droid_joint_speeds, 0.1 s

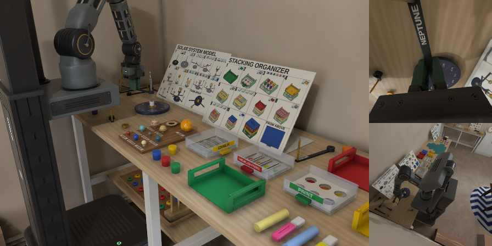R joints -24 34 128 0 18 -77, 372 139 853, 0 0 -100, 98 21 0, 12. Torso joints 545. Base. Camera -359 -1300 1285, 54 76 -37, 81 -59 -2

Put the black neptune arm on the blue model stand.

[-0.03, 0.01, 0.00, -0.01, 0.00, 0.04, 1.00, 0.000, 0.000, 0.000, 0.00]
